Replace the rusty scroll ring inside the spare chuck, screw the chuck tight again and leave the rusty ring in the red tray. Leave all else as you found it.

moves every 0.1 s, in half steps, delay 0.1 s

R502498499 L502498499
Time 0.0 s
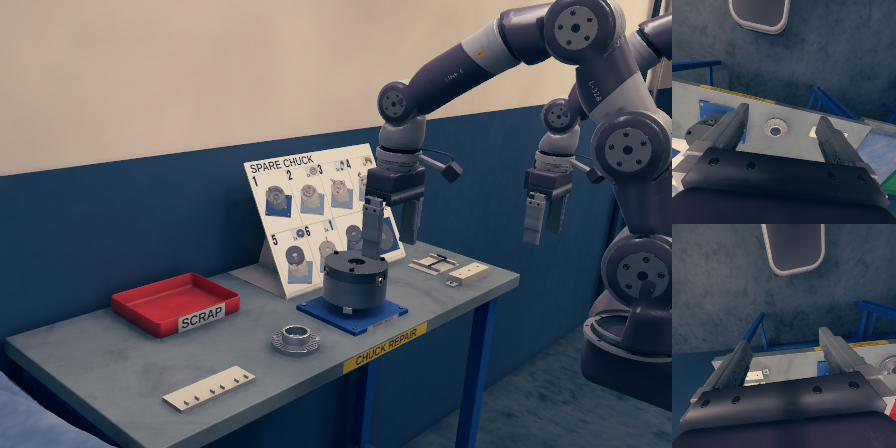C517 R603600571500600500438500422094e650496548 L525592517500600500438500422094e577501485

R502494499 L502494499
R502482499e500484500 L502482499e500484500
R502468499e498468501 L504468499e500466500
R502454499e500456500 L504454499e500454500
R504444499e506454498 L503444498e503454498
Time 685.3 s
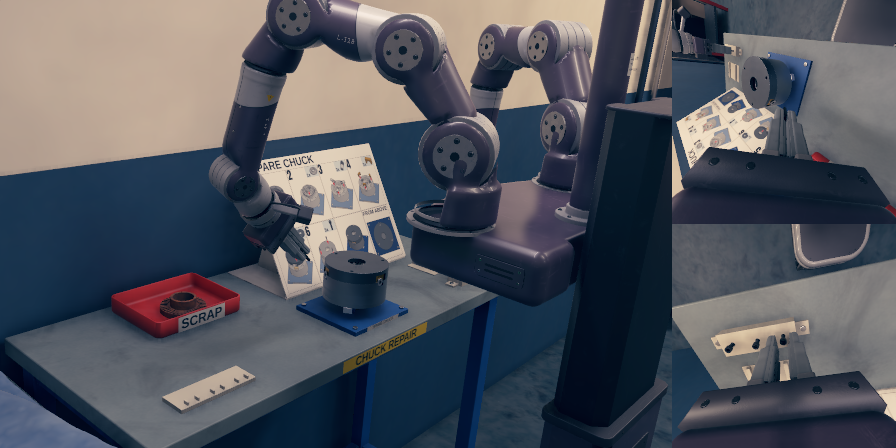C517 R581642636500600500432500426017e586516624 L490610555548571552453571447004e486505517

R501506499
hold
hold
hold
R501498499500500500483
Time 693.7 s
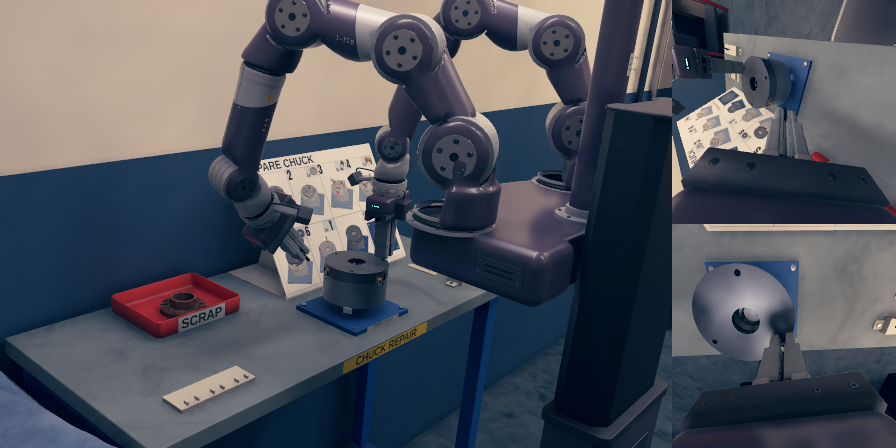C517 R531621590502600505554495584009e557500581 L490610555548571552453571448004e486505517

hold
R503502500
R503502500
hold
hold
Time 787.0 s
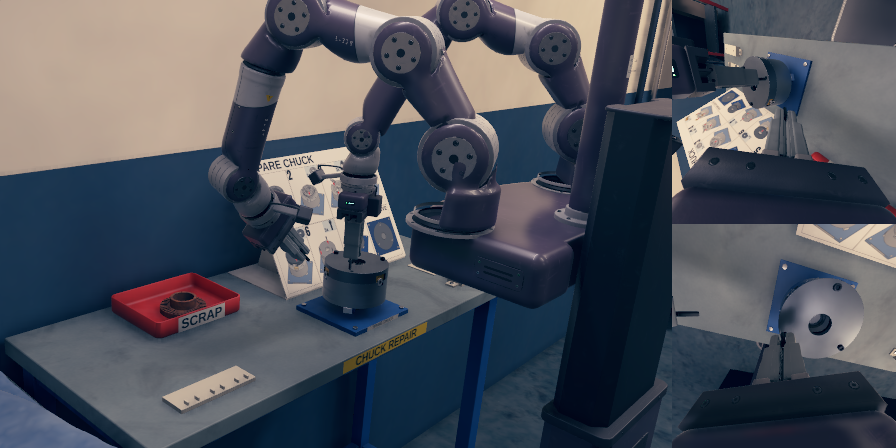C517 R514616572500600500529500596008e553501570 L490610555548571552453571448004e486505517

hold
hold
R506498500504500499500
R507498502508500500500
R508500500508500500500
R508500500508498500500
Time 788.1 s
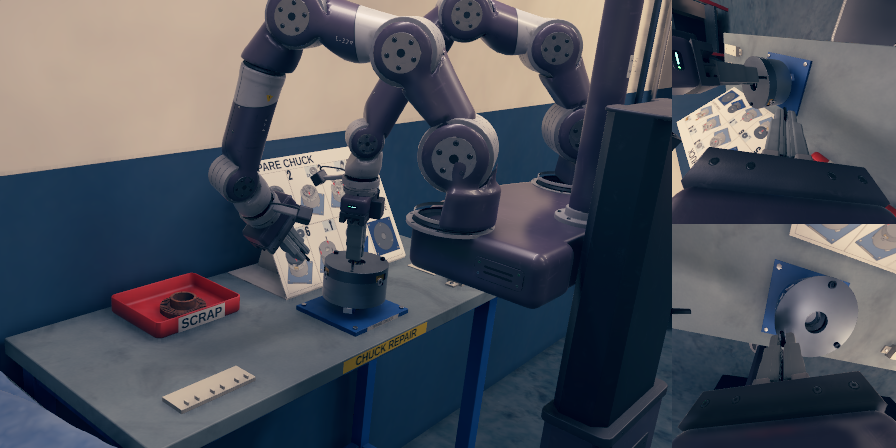C517 R515617573500600506529494595008e553501568 L490610555548571552453571448004e486505517

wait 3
R501498499
R501500499
R501500499
hold
R503502500
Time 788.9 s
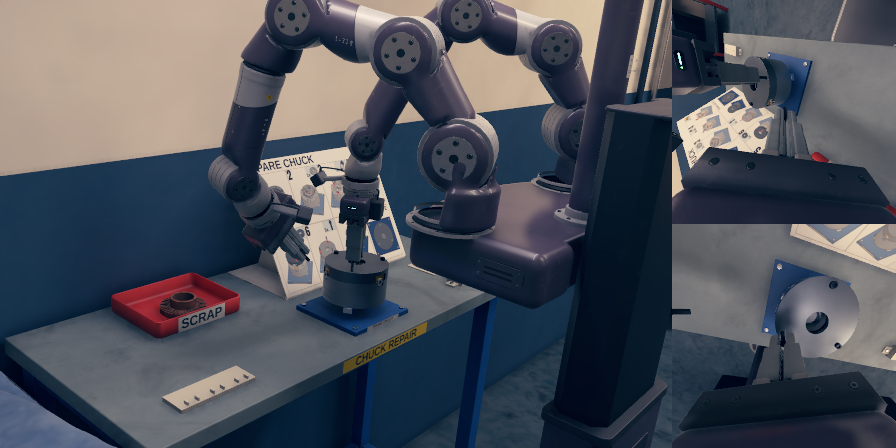C517 R515617572500600506529494595008e553501568 L490610555548571552453571448004e486505517

hold
R503504500
R503506500
R503508500
R503508500
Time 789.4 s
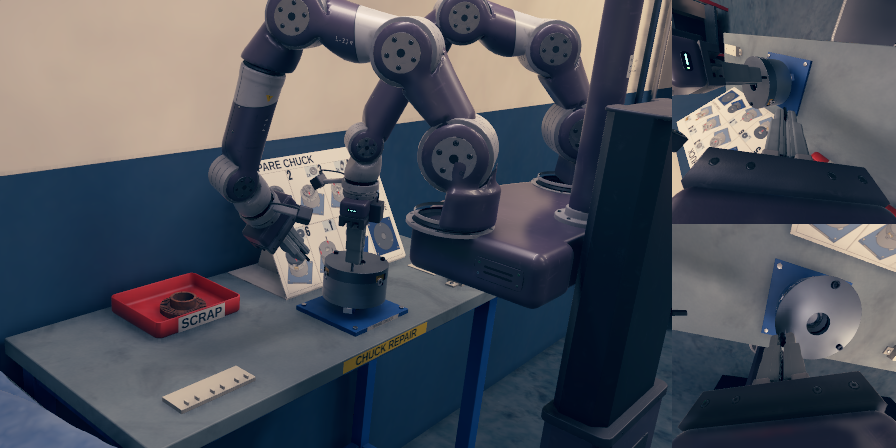C517 R515618572501600506529494595008e552502568 L490610555548571552453571448004e486505517

R501510499
R501510499
R503510500
R503508500
R503506500
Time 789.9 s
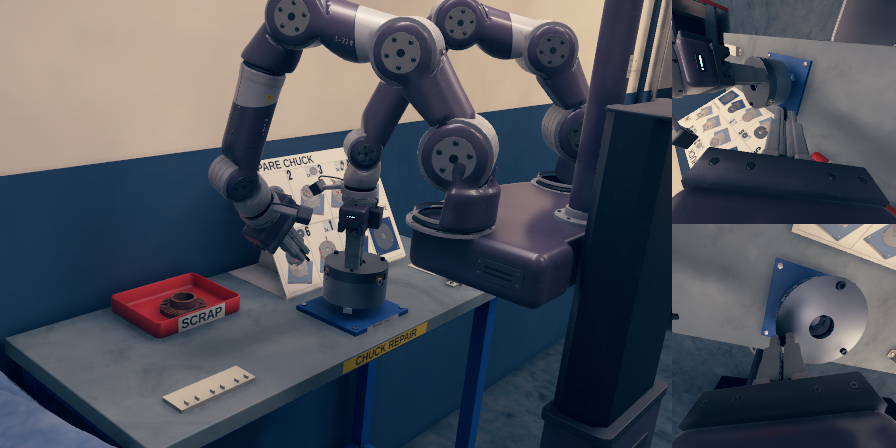C517 R515621572501600506529494595008e551504568 L490610555548571552453571448004e486505517

R503504500
R503502500
R503502500
R503502500
hold
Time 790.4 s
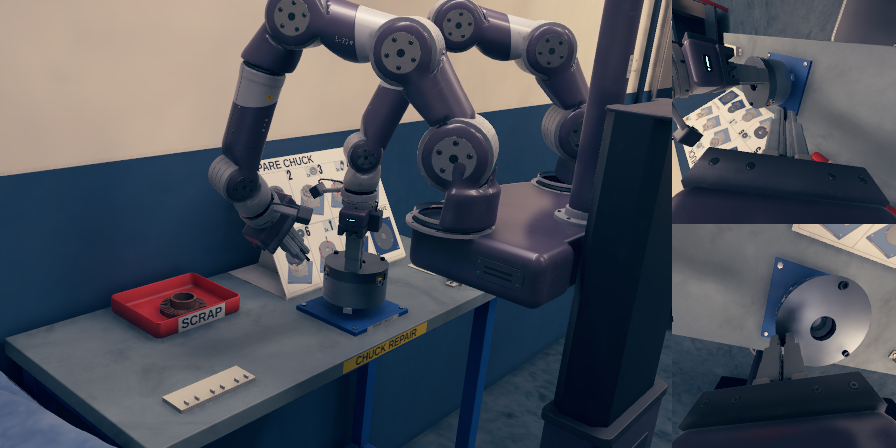C517 R515623572500600506529494595008e550505568 L490610555548571552453571448004e486505517

hold
hold
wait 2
R503498500497500500500
R503498500494500500500
R503500500494500500500
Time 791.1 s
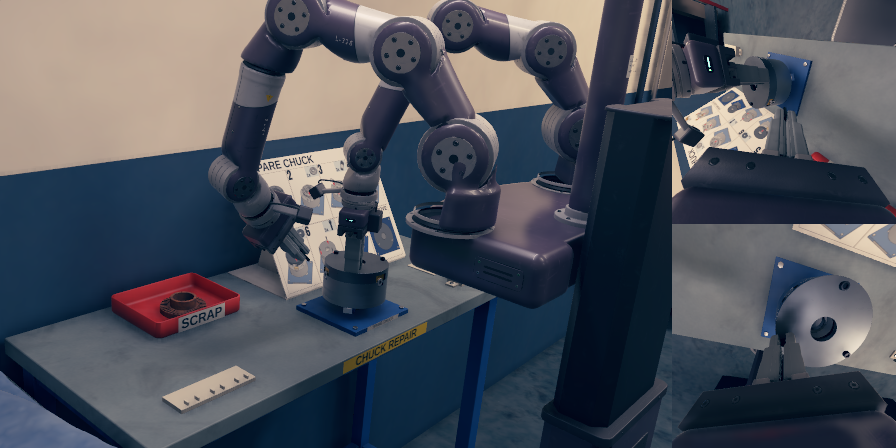C517 R515623572501600505529495596008e550505568 L490610555548571552453571448004e486505517

R503500500496500501500
R503500500496500501500
R501500501494502500500
R503500500496516501500
R503500500499536501500
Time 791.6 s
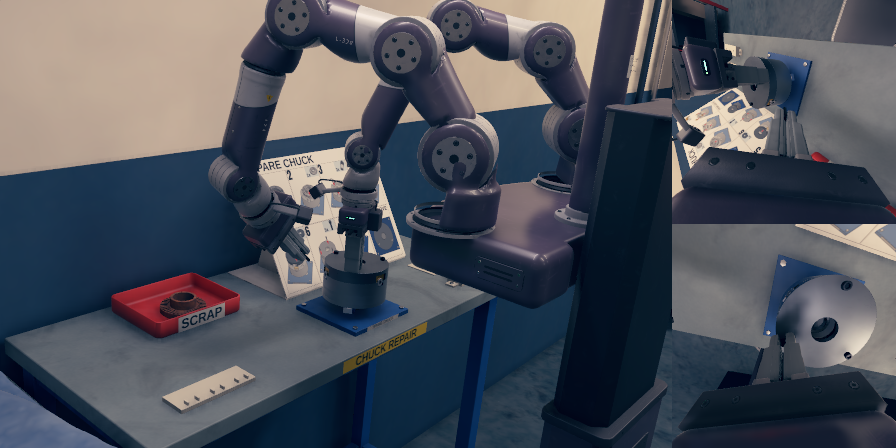C517 R515623572501600500531500595008e550505570 L490610555548571552453571448004e486505517

R501500499500568500500
R501500499500598500500
R501500499500612500500
R501498499500616500500
R501498499500616500500
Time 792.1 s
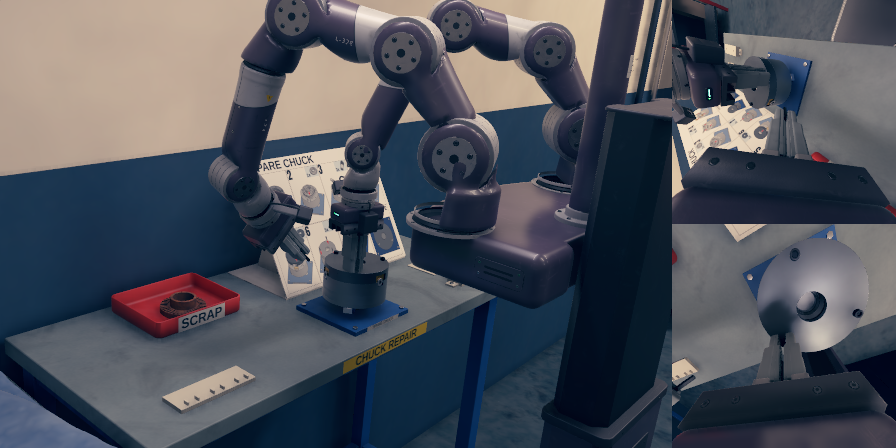C517 R515623572500600500588500548008e550505570 L490610555548571552453571448004e486505517

R503498500500616500500
R503498500500614500500
R503498500500614500500
R503498500500616500500
R504498502500616500500
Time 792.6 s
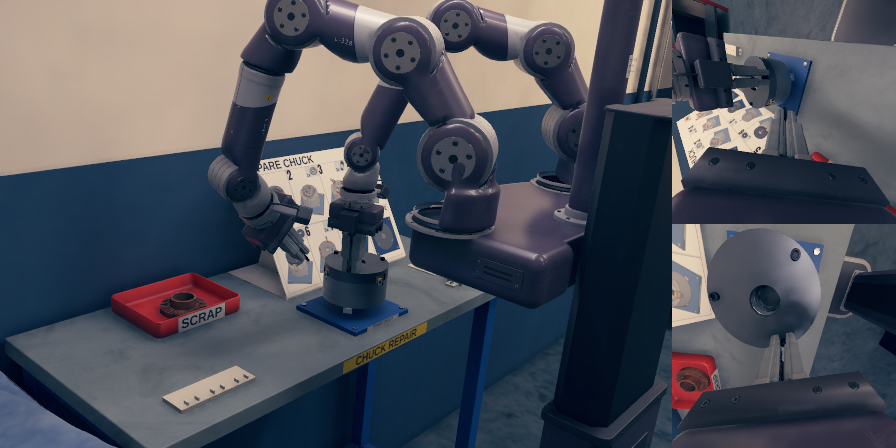C517 R514623572500600500586500449008e550505570 L490610555548571552453571448004e486505517

R504498502500616500500
R504498502500616500500
R504498502499616499500
R504498502499616499500
R504498502500616500500
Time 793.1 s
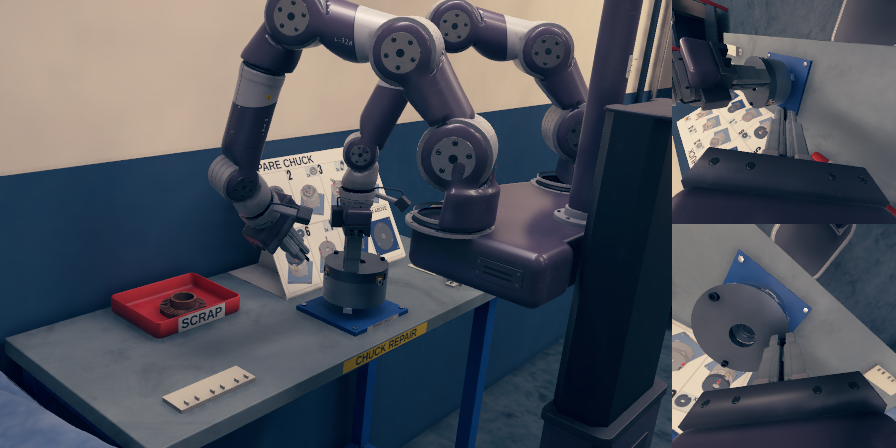C517 R514623572500600500498500400008e550505570 L490610555548571552453571448004e486505517

R504498502500616500500
R506498500500616500500
R506498500500616500500
R504498499500616500500
R504498499500616500500
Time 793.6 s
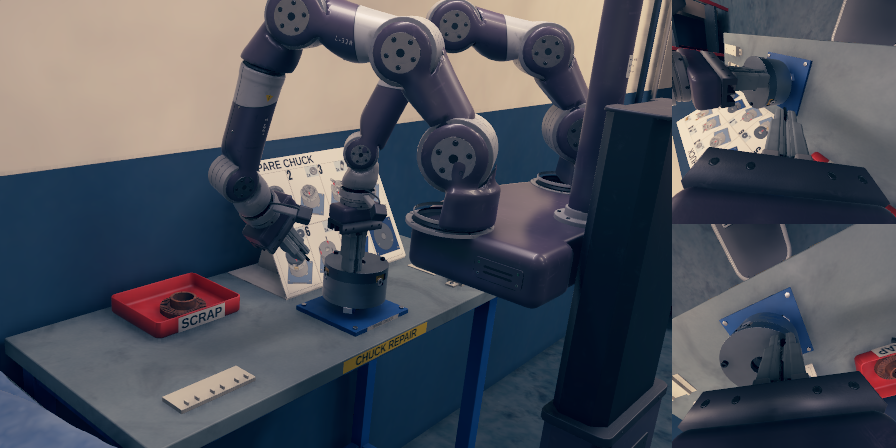C517 R514623573500600500412500452008e550505571 L490610555548571552453571448004e486505517

R504498499500616500500
R504498499500616500500
R504498499500616500500
R503498497500616500500
R503498497500616500500
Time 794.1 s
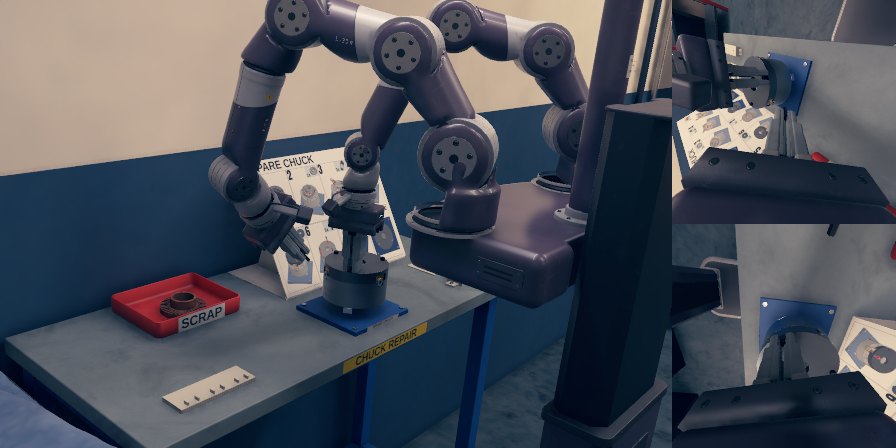C517 R515623573500600500414500552008e550505571 L490610555548571552453571448004e486505517

R503498497499610501500
R503498497499584501500
R501498499500554500500
R501498499500526500500
hold
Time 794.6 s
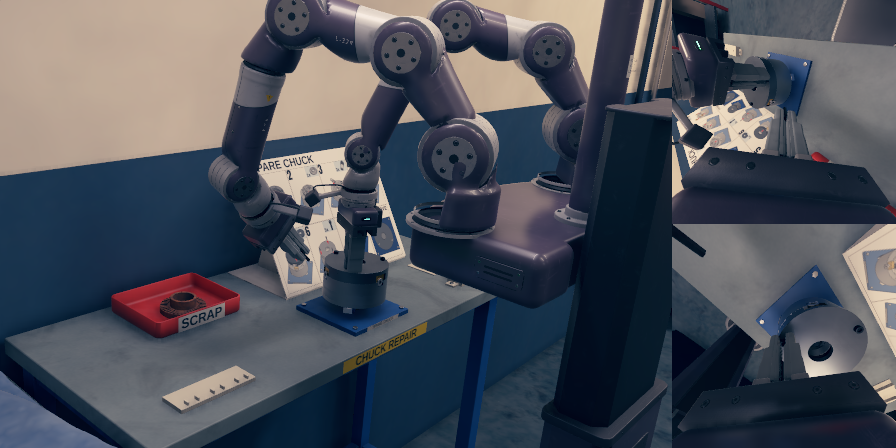C517 R515623572500600500472500596008e550505571 L490610555548571552453571448004e486505517

hold
R503498500500500500514
R503498500500500500509
hold
hold
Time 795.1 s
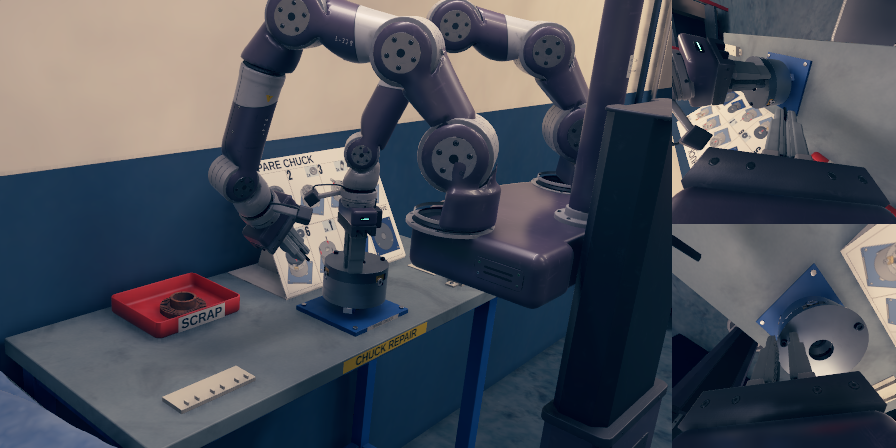C517 R515623572501600500474500597017e550505571 L490610555548571552453571448004e486505517

R503500500
R501500499
hold
R500498500
hold
R503498500
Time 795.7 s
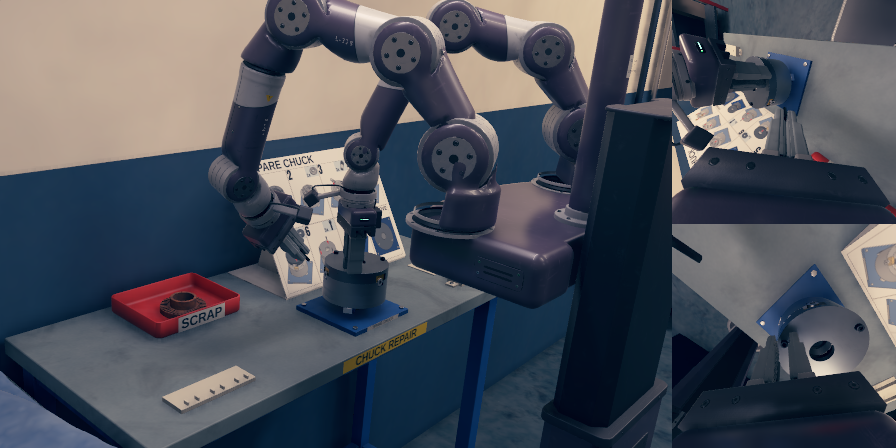C517 R515623572501600500474500597017e550506570 L490610555548571552453571448004e486505517

hold
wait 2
R503498500501484501500
R503498500500464503500
R503498500499432501500
R503498500500402500500
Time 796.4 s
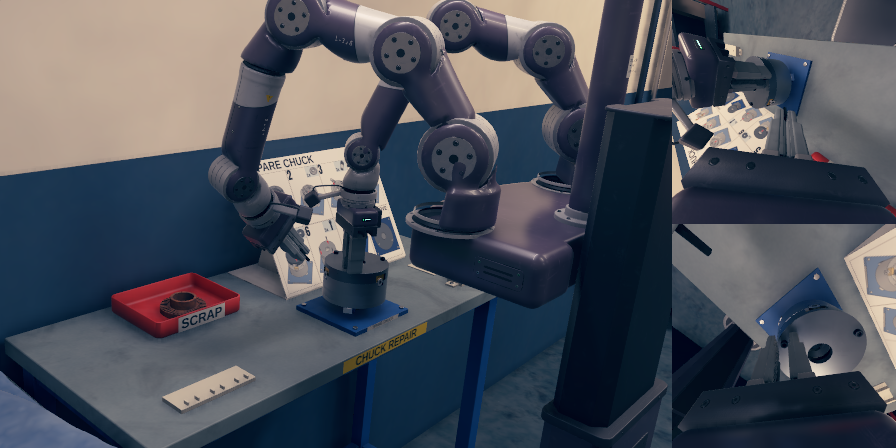C517 R515623572500600500462500593017e550505570 L490610555548571552453571448004e486505517

R503498500500388500500
R503498500500384500500
R503498500500384500500
R503498500500384500500
R501498499500384500500
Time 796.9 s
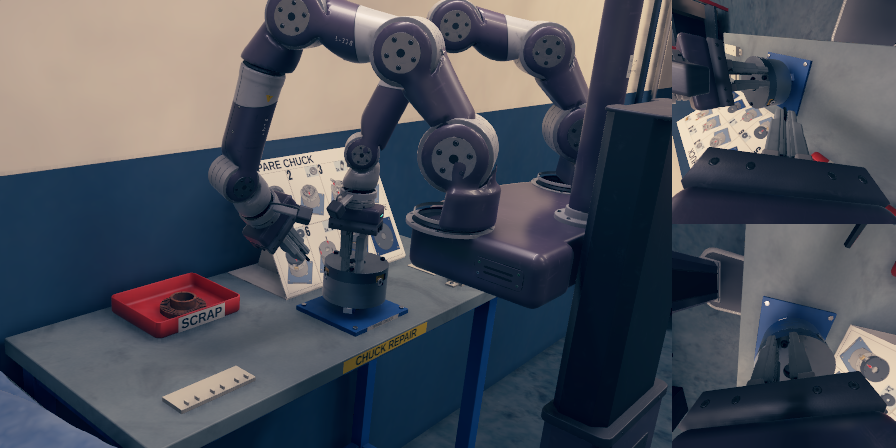C517 R515623572500600500402500522017e550505570 L490610555548571552453571448004e486505517

R501498499500384500500
R503498500500384500500
R503498500500384500500
R503498500500384500500
R503498500500384500500
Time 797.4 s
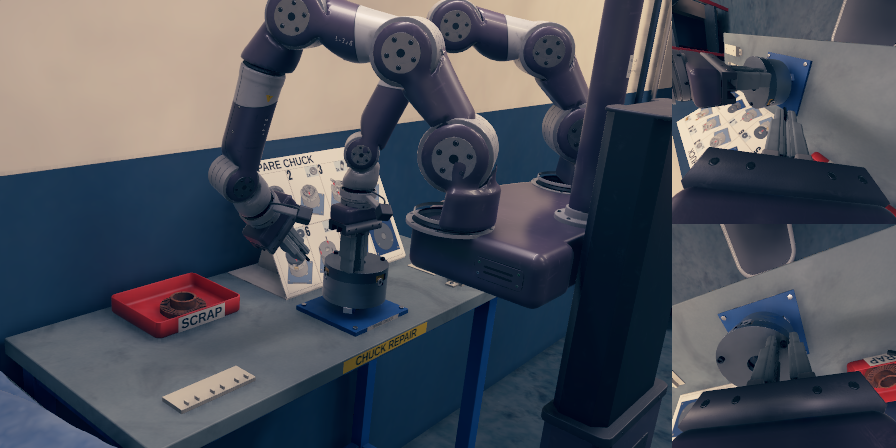C517 R514623572500600500432500426017e550505570 L490610555548571552453571448004e486505517

R503500500500384500500
R504500502500384500500
R503500500500386500500
R503498500500386500500
R503498500500384500500
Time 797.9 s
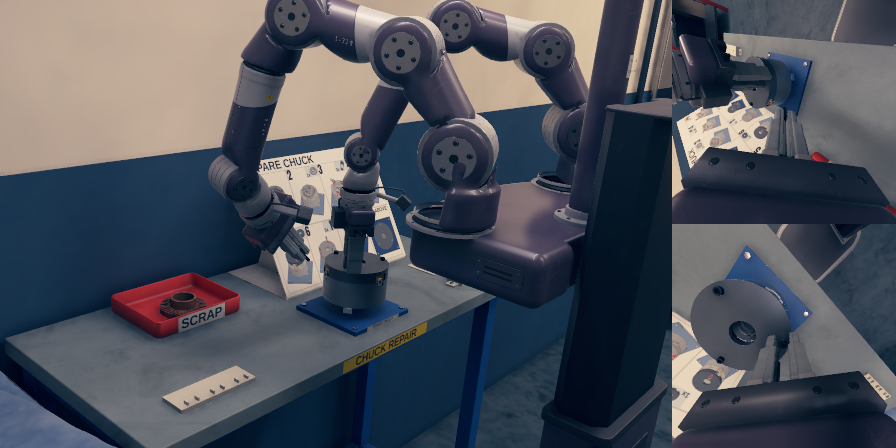C517 R514623572500600500530500405017e550506570 L490610555548571552453571448004e486505517

R503498500500384500500
R503498500499384501500
R503498500499384501500
R503498500501384501500
R503498500501384501500
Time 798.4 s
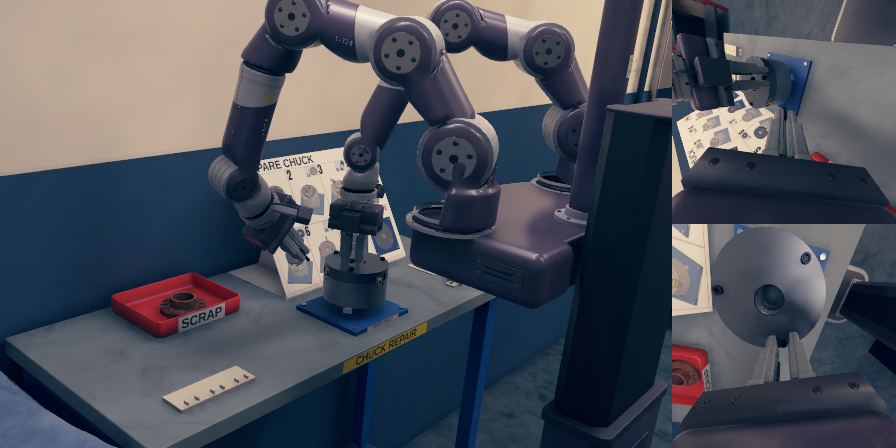C517 R514623572500600499598500478017e550506571 L490610555548571552453571448004e486505517

R503498500500384500500
R503498500500384500500
R503498500500384500500
R503498500499390501500
R503498500499416501500
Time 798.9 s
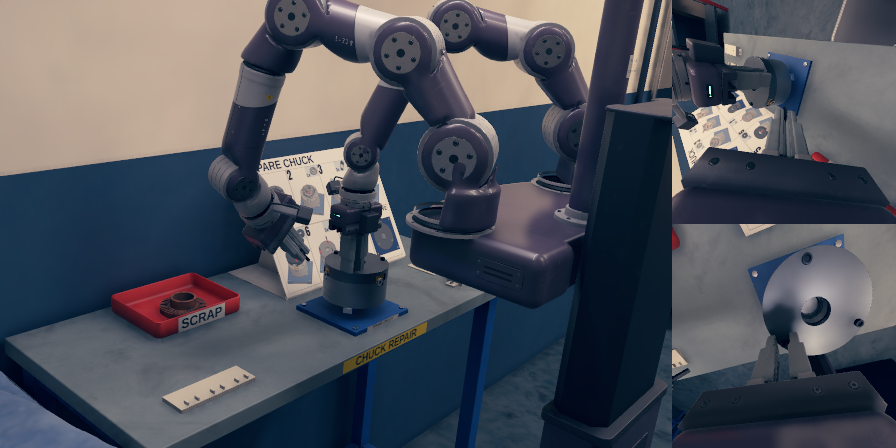C517 R514623572500600500568500574017e550506570 L490610555548571552453571448004e486505517

R503498500500446500500
R503498500500474500500
hold
hold
R503498500501500501483
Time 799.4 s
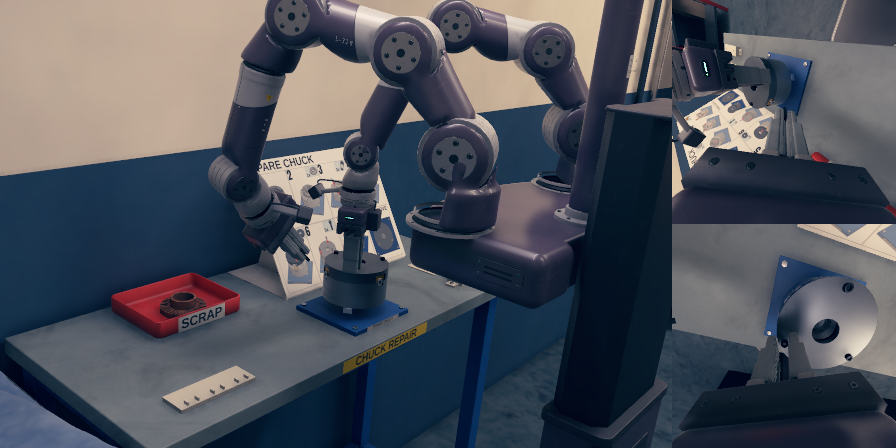C517 R514623572500600500529500596017e550505570 L490610555548571552453571448004e486505517

hold
hold
hold
R504498499500504500500
R504498499500516500500
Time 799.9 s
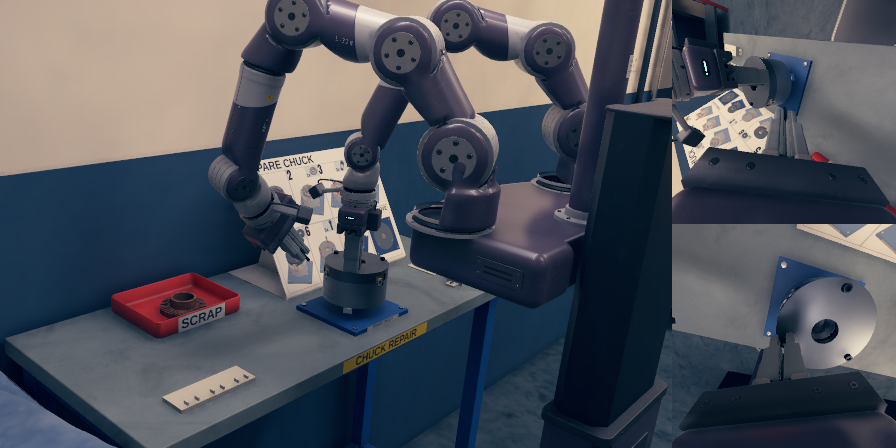C517 R514623572500600500529500596009e550505570 L490610555548571552453571448004e486505517

R504498499500534500500
R504498499500568500500
R503498500500598500500
R501498499500614500500
R501498499500616500500
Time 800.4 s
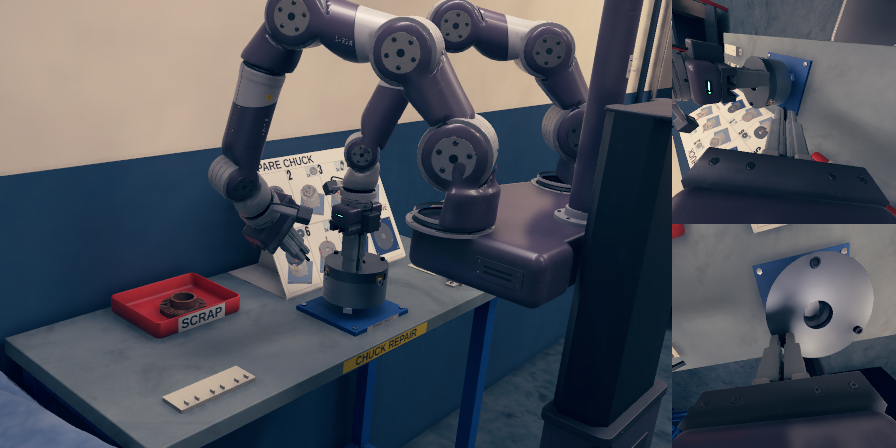C517 R514623572500600500576500566009e550505570 L490610555548571552453571448004e486505517

R501500499500616500500
R503500500499616501500
R503498500499616501500
R503498500500616500500
R503498500499616499500
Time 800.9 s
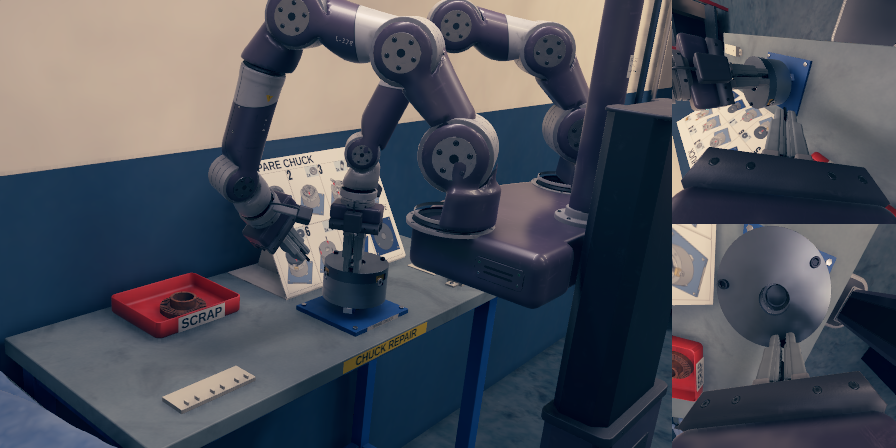C517 R514623572500600500594500467009e550505570 L490610555548571552453571448004e486505517

R503498500500616500500
R503498500500616500500
R503498500500616500500
R503498500500616500500
R503498500500616500500
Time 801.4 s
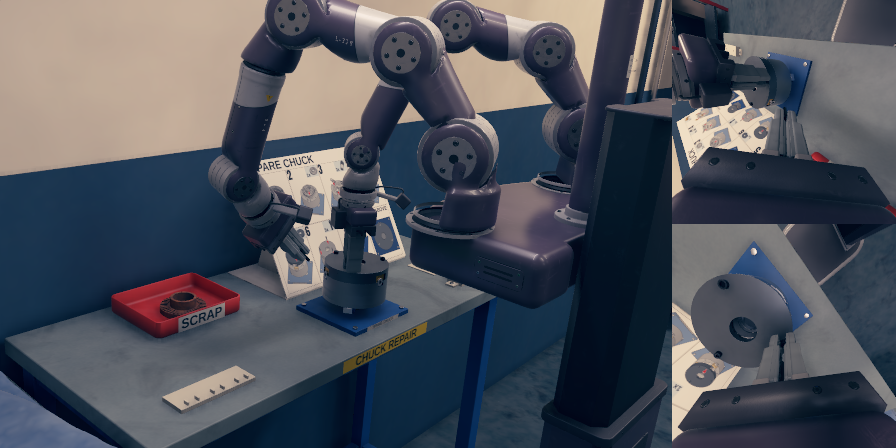C517 R514623572500600500518500402009e550505570 L490610555548571552453571448004e486505517

R503498500499616501500
R504498499499616501500
R504498499500616500500
R504498499500614500500
R504498499500614500500
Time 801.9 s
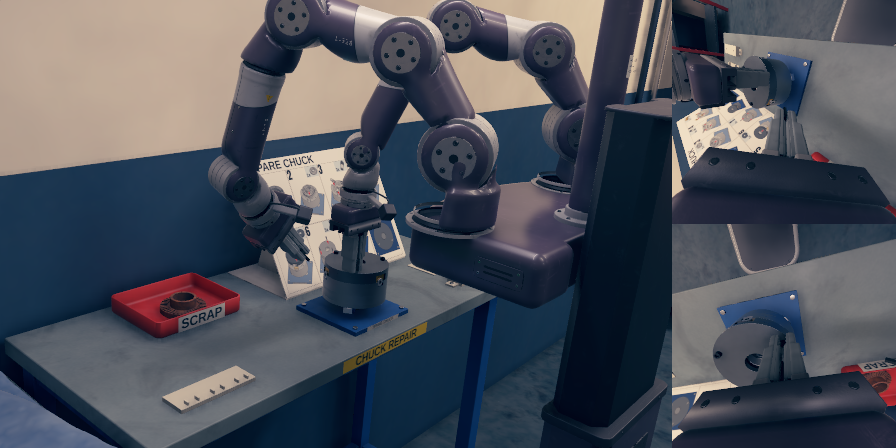C517 R514623572500600500424500435009e550505570 L490610555548571552453571447004e486505517

R504498499500616500500
R504498499500616500500
R503498500500616500500
R503498500500616500500
R503498500500616500500
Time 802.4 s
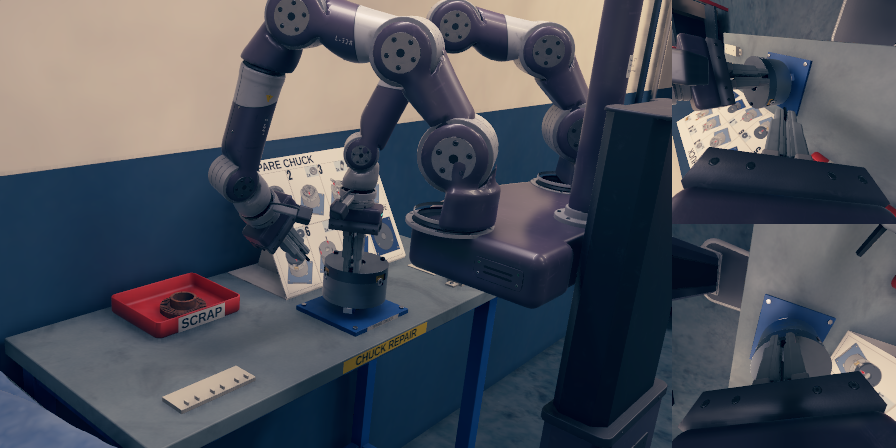C517 R514623572500600500406500533009e550506570 L490610555548571552453571448004e486505517

R503498500500616500500
R503498500500610500500
R503498500500584500500
R503498500500554500500
R503498500501526501500
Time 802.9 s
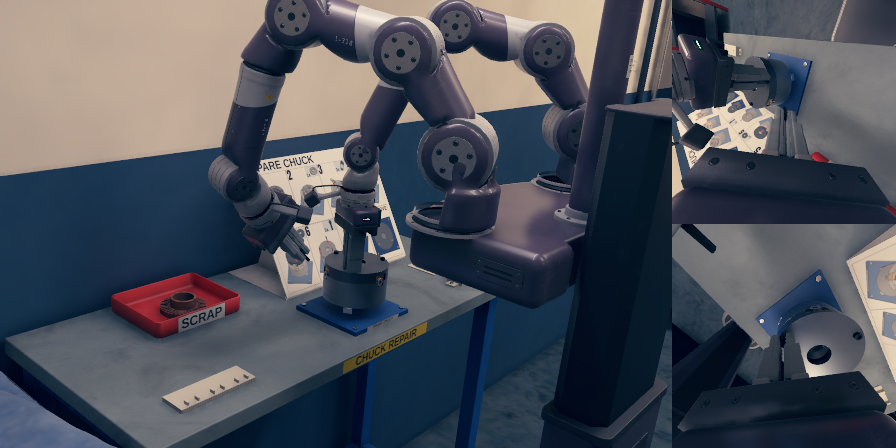C517 R514623572500600500467500594009e550506571 L490610555548571552453571448004e486505517

hold
R503498500500502500500
hold
hold
R503498500500500500514
R503498500500500500508
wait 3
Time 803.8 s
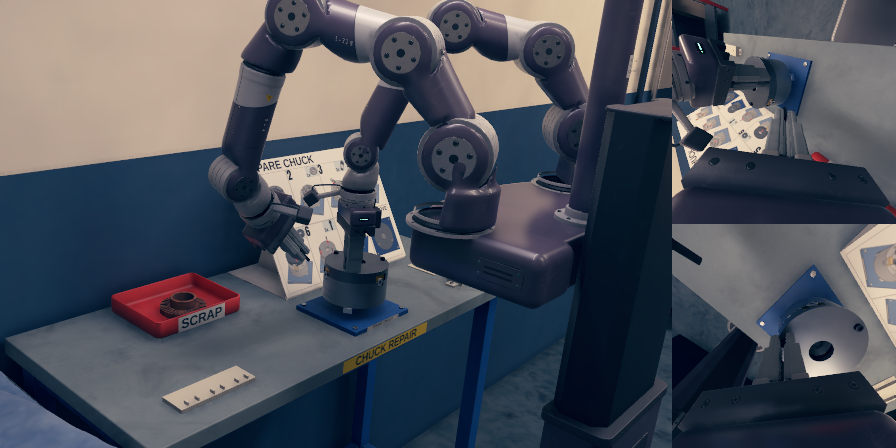C517 R514623572500600500474500597009e550506570 L490610555548571552453571448004e486505517

hold
hold
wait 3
R504500499499484501500
R504500499499464501500
R503498500500430500500
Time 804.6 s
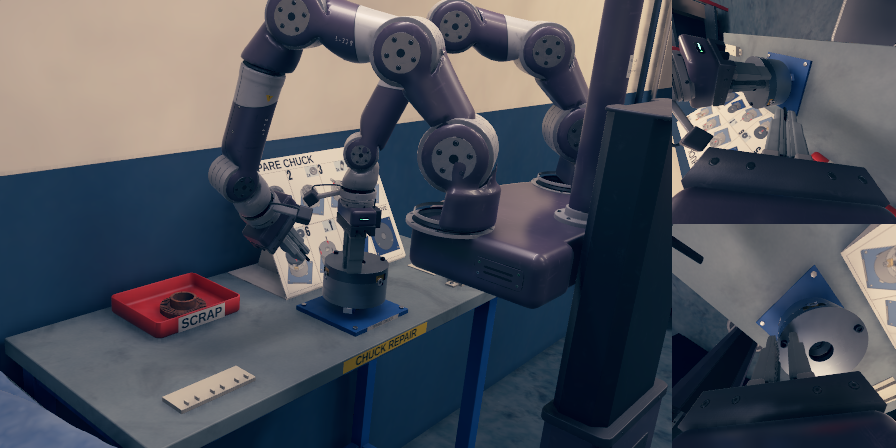C517 R514623572500600500470500596017e550506570 L490610555548571552453571448004e486505517

R503498500500402500500
R503498500500388500500
R503498500500384500500
R503498500500384500500
R503498500499384501500
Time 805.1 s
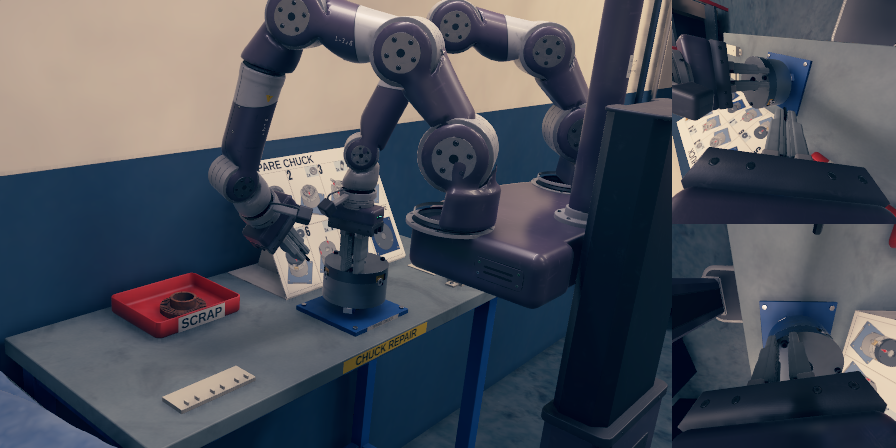C517 R515623572500600500409500542017e550506570 L490610555548571552453571448004e486505517

R503498500499384501500
R503498500500384500500
R503500500500384500500
R504498499500384500500
R506498500500384500500
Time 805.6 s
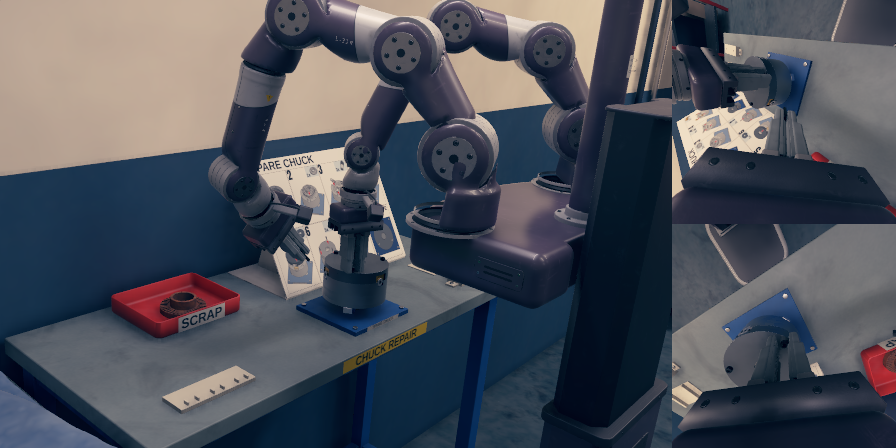C517 R514623572500600500418500442017e550506570 L490610555548571552453571448004e486505517

R503498500500384500500
R503498500500384500500
R503498500500384500500
R503498500500384500500
R501498501500386500500
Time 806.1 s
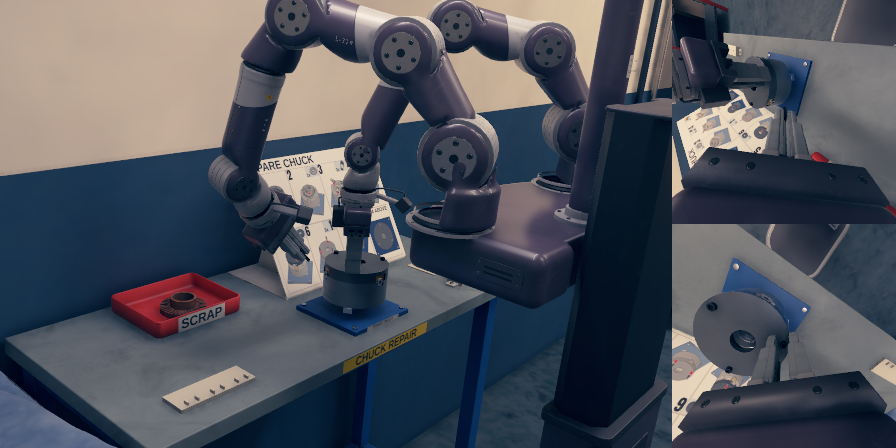C517 R515623572500600500510500400017e550505570 L490610555548571552453571448004e486505517

R503498500500384500500
R503500500499384501500
R503500500499384501500
R503498500501384501500
R503498500501384501500
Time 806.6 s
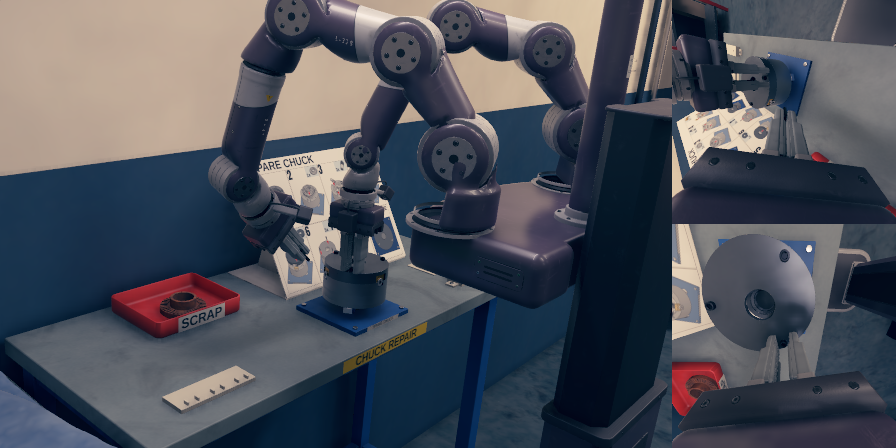C517 R515623572500600499591500458017e550506571 L490610555548571552453571448004e486505517

R503498500500384500500
R501498501500384500500
R501498501500384500500
R503498500500386500500
R503498500499390501500
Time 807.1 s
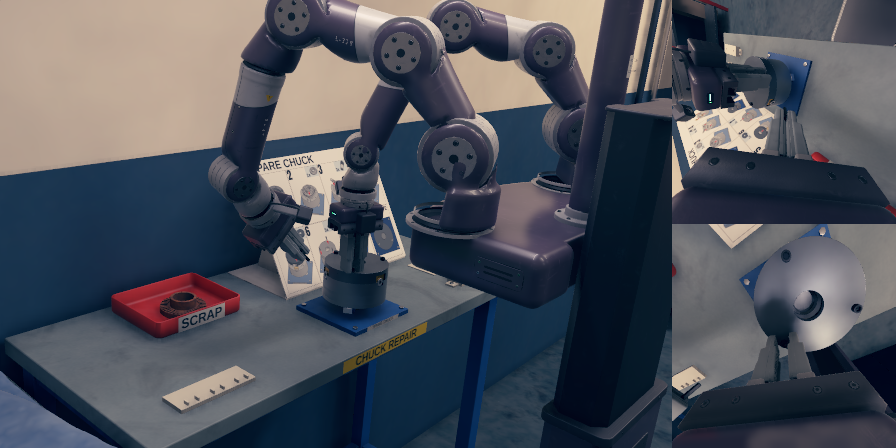C517 R514623572500600500581500558017e550506570 L490610555548571552453571448004e486505517

R503498500499416501500
R503498500500446500500
R503498500500474500500
hold
hold
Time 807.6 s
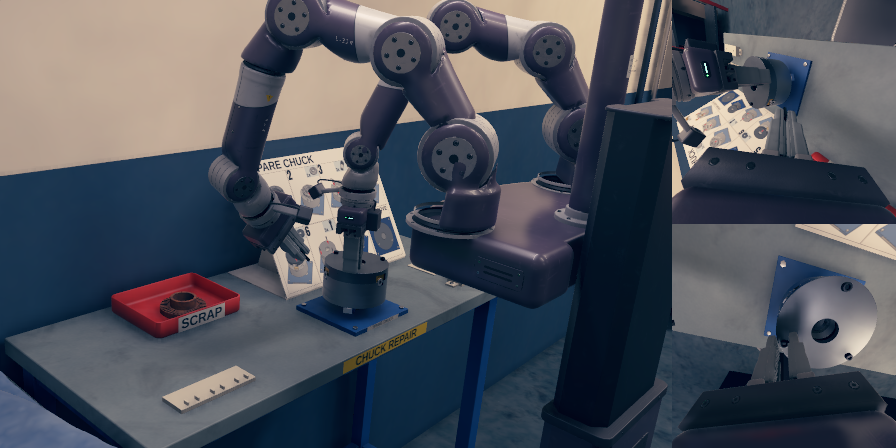C517 R514623572500600500529500596017e550506571 L490610555548571552453571448004e486505517

R503500500501500501483
hold
R504498499
hold
R504498499500504500500
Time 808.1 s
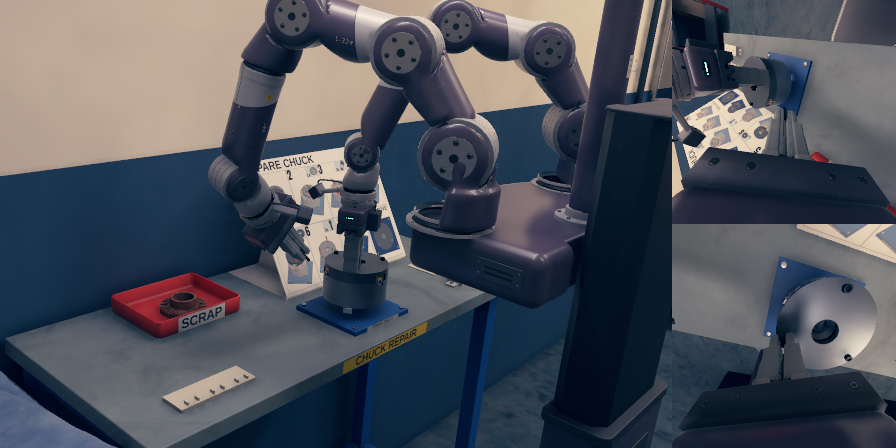C517 R514623572500600500529500596009e550506570 L490610555548571552453571448004e486505517

R504498499500516500500
R504498499500534500500
R504498499500568500500
R504498499500598500500
R504498499500614500500
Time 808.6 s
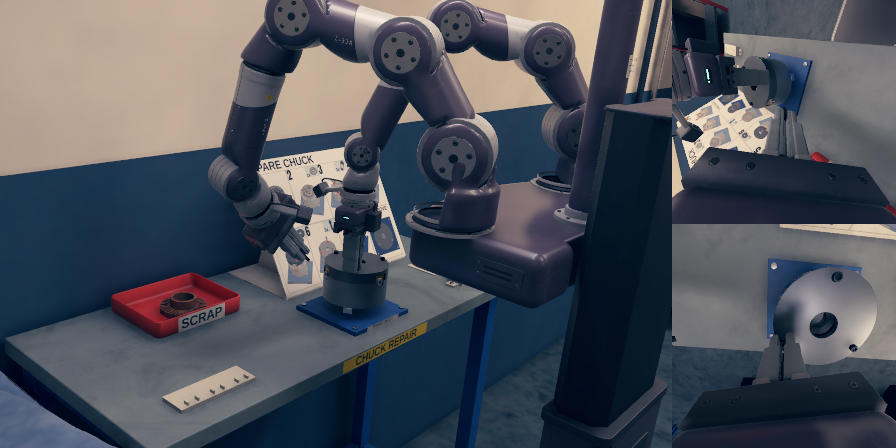C517 R514623572500600500553500585009e550505570 L490610555548571552453571448004e486505517

R504498499500616500500
R504498499499616501500
R504498499499616501500
R504498499499618499500
R504498499499618499500
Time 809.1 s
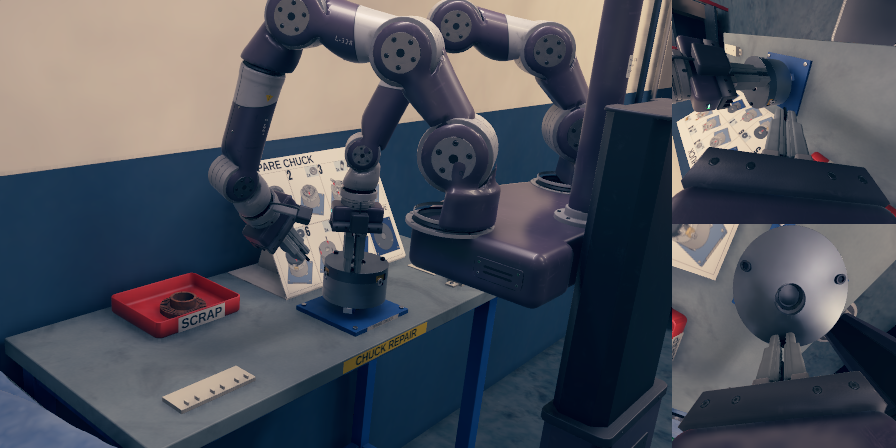C517 R514623572499600500600501499009e550505570 L490610555548571552453571448004e486505517

R504498499499618499500
R503498500500616500500
R503498500500616500500
R503498500500616500500
R503496500500616500500
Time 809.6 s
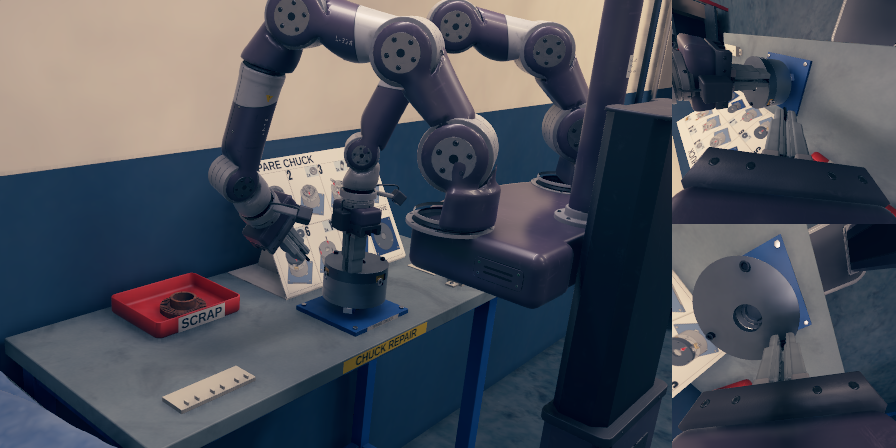C517 R514623572500600500548500412009e550506570 L490610555548571552453571448004e486505517

R503496500500616500500
R503496500500616500500
R503496500499616501500
R503496500499616501500
R503496500500616500500
